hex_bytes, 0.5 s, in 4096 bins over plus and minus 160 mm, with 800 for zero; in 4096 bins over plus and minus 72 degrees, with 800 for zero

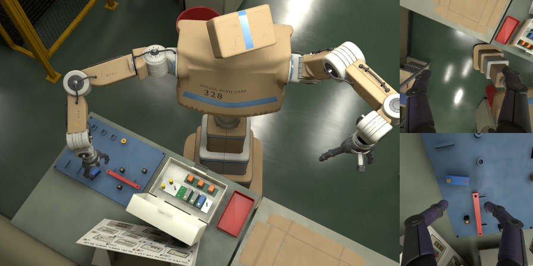R -458 1629 604, 1 100 0, 64 -1 77, 66, tips 0 -42 146, 0 41 147. L 446 1200 472, 0 100 0, -100 0 8, 126, tips 0 75 146, 0 -74 147. Base. Camera 1718, -1 90 43, 100 1 0

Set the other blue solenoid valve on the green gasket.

9887028CF7FC80881D7A88008008008008008008067FB802800800800000800800800800800800800800800
